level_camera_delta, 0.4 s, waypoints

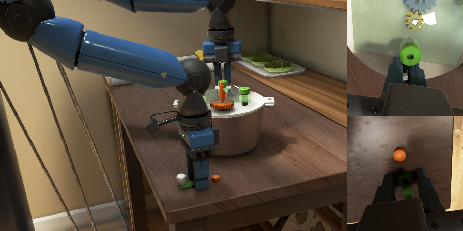R 19 432 737, 0 100 0, 26 0 -96, 36. L 106 313 989, 0 100 0, -99 0 14, 12. Base. Camera 447, -3 36 93, 100 8 0

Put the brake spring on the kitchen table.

R501465501500503500500 L499487499500500500488 B500500500
